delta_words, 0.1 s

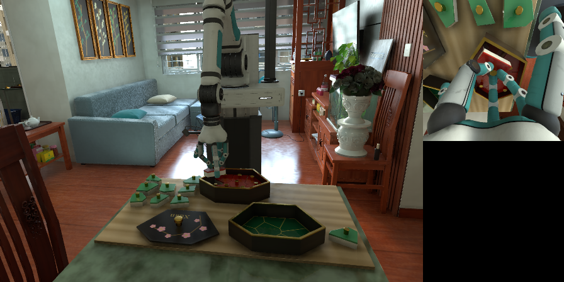R -9 391 936, 1 100 0, 92 0 39, 10, tips 0 -13 147, 101 -33 138, 7 11 146, -8 10 147, -101 -33 138. Base. Camera 514, -1 31 95, 100 5 0

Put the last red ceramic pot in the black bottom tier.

R left 4 away 3 cw 1 close 10t500504497i500500500m498498498r502497498l500500500 B500500500
